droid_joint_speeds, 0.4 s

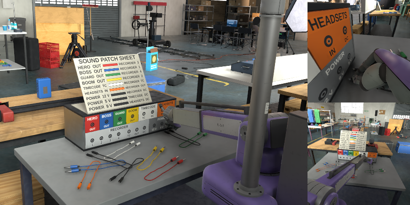R joints 8 77 253 -45 -39 114, 912 -189 46, 64 8 -77, 13 -99 0, 0, tips 17 44 121, 17 55 121, 6 35 80, -8 29 66, -17 31 58. Torso joints 654. Base. Camera -653 910 751, 81 -52 -28, -53 -85 4

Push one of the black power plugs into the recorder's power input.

[0.02, -0.04, 0.014, -0.02, 0.04, 0.02, 1.00, 0.004, 0.015, -0.008, 0.004, -0.019, -0.005, -0.001, 0.001, -0.003, -0.002, 0.001, -0.004, -0.002, 0.000, -0.005, 0.000, 0.000, 0.000, 0.000]
